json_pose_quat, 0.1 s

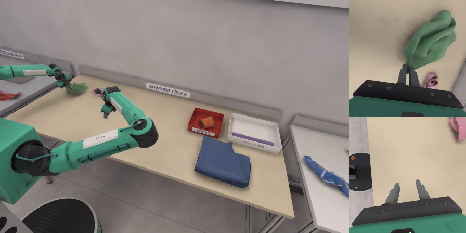R 529 -225 175, 18 39 -90, 98 -1 20, 45. L 808 307 73, 29 -7 -95, 93 -19 30, 8. Base. Camera -243 -822 901, 76 17 -62, 27 -96 7
{"right": {"position": [0.529, -0.225, 0.175], "rotation": [0.073, -0.678, -0.701, -0.211], "gripper": 0.045}, "left": {"position": [0.808, 0.307, 0.073], "rotation": [0.121, 0.766, 0.624, 0.092], "gripper": 0.008}, "base": [0.000, 0.000, 0.000]}

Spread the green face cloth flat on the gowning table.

{"left": {"position": [0.801, 0.308, 0.115], "rotation": [0.110, 0.810, 0.567, 0.101], "gripper": 0.006}}
